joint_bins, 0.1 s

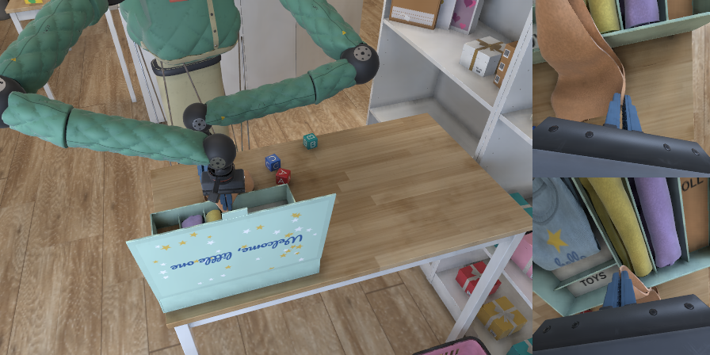R joints 80 40 -104 106 -100 73 88, 702 -135 107, -6 2 -100, -36 -93 0, 3. L joints 67 17 -101 114 53 -80 69, 530 -149 71, 14 -10 -99, -56 -83 0, 6. Torso joints 836. Base. Camera 1492 -335 962, -67 28 -68, 42 91 -4

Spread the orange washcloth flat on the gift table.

128 128 128 128 128 128 128 1 127 130 129 127 131 133 123 17 128 128 128 128
